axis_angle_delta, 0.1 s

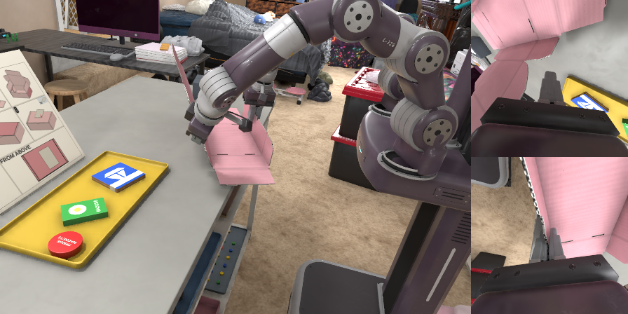R 489 -89 844, 13 -12 -98, 89 45 7, 7. L 561 239 905, 37 -50 -78, 12 86 -49, 0. Base. Camera 287 980 1283, 20 -86 -47, -96 -27 10

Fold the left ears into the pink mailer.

right position: 0.0 0.0 -0.1; rotation: 0.66 0.74 -0.13 0.4; gripper: 0.0
left position: 0.7 -1.1 -2.4; rotation: -0.05 -0.57 -0.82 3.6
